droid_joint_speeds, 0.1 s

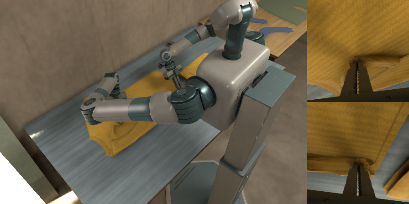R joints 70 39 -103 95 -80 82 -123, 430 -220 25, -54 2 -84, -4 -100 0, 5. L joints 66 27 -91 81 81 -97 24, 549 212 27, -35 22 -91, -52 -85 -1, 5. Torso joints 806. Base. Camera -263 748 1185, 48 -49 -73, -74 -68 -3

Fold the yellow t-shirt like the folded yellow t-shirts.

[-0.03, -0.10, 0.01, -0.25, 0.26, 0.21, -0.16, 1.00, 0.02, -0.23, -0.06, -0.43, 0.15, -0.28, -0.17, 0.95, 0.000, 0.000, 0.000, 0.00]
